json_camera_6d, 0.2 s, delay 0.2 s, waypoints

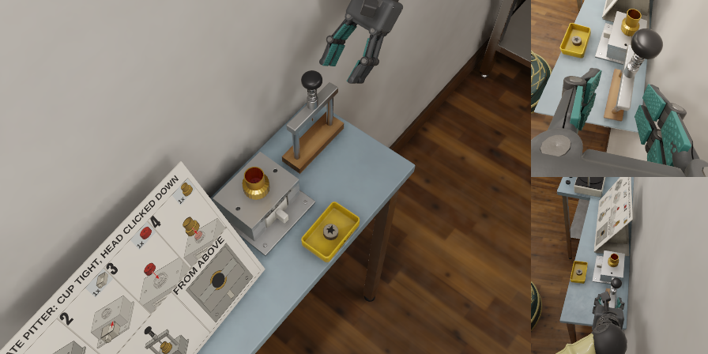R 152 -213 1171, -41 81 41, -72 -57 41, 56. Camera 1118, -9 -50 -86
{"arm": {"position": [0.152, -0.213, 1.171], "rotation": [-0.562, 0.126, -0.818, -0.717, -0.567, 0.405], "gripper": 0.056}}

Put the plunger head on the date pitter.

{"arm": {"position": [0.133, -0.211, 1.180], "rotation": [-0.534, 0.124, -0.836, -0.741, -0.545, 0.392], "gripper": 0.056}}
